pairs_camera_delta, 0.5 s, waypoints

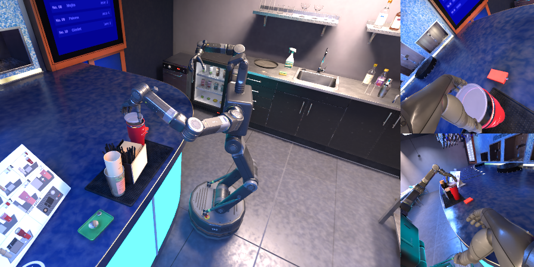R -16 -501 1786, 32 94 -15, -88 23 -40, 81, tips 15 -1 125, 21 95 125, 3 95 126, -13 95 122, -28 95 107. L -367 -96 1287, -8 80 59, 74 44 -51, 95, tips 15 6 125, 22 -104 125, 4 -103 126, -12 -99 122, -28 -100 104. Base. Camera 948, 7 -80 -59

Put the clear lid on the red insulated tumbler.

R: position x=+0 y=+0 z=+0 grip=-1 thumb thumb_x=+0 thumb_y=+0 thumb_z=+0 index index_x=+0 index_y=+0 index_z=+0 middle middle_x=+0 middle_y=+0 middle_z=+0 ring ring_x=+0 ring_y=+0 ring_z=+0 little little_x=+0 little_y=+2 little_z=+0 | L: position x=+1 y=+1 z=+2 rotation rx=+0.1 ry=+0.2 rz=-0.2 grip=-15 thumb thumb_x=+0 thumb_y=-27 thumb_z=+2 index index_x=-1 index_y=+14 index_z=+3 middle middle_x=+1 middle_y=+12 middle_z=+1 ring ring_x=+1 ring_y=+4 ring_z=+1 | base forward=+0 left=+0 turn_left=+0.0
